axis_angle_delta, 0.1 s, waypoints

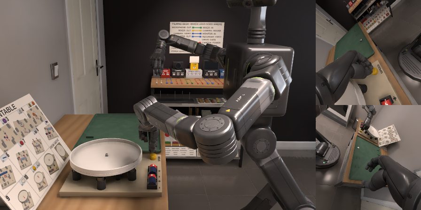R 356 -507 264, 0 0 -100, 32 95 0, 36, tips 15 21 124, 24 72 125, 6 72 125, -10 40 66, -21 39 60. L 380 98 64, -1 0 -100, -1 100 0, 0, tips 15 -43 125, 23 -53 125, 6 -51 126, -10 -41 66, -21 -39 59. Base. Camera 356 1051 524, 1 -96 -28, -100 -1 1

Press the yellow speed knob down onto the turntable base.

right position: 0.1 -0.1 0.0; rotation: -0.30 0.35 0.89 0.3; gripper: 3.6; thumb: 0.0 0.0 0.0; index: 0.0 -0.1 0.0; middle: 0.0 0.0 0.0; ring: 0.0 0.1 0.0; little: 0.0 0.0 -0.1
left position: 0.1 0.0 0.0; rotation: -0.08 -0.70 0.71 0.4; gripper: 0.1; thumb: 0.2 -2.3 -1.1; index: -0.2 1.0 -0.5; middle: -0.1 1.1 -0.6; ring: 0.1 0.0 -0.2; little: 0.0 0.0 -0.2
base: 0.0 0.0 0.0
